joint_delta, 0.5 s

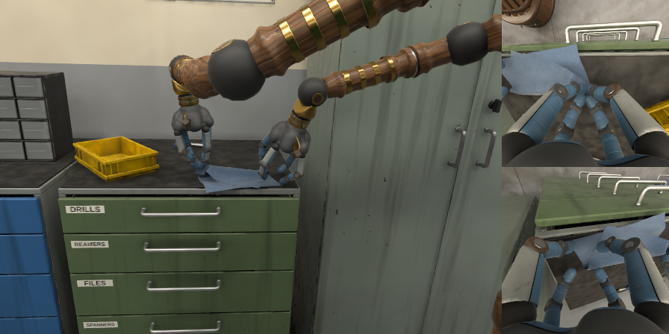R joints -32 70 -98 57 55 -57 58, 516 498 986, 30 29 -91, 65 64 42, 65, tips 0 -42 179, 42 0 179, 0 42 179, -42 0 179. L joints 86 59 -79 74 65 -93 -62, 540 733 1008, 0 -14 -99, -68 72 -10, 5, tips 0 13 180, 13 2 180, -1 -12 182, -14 -2 180. Torso joints 560. Camera -518 647 1344, 95 -7 -31, -6 -100 3

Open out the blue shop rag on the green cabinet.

R500498497498494505503506t500494502i499500500m500500500r500500500 L498512513535515505538495t500489494i485498492m501517490r516502491
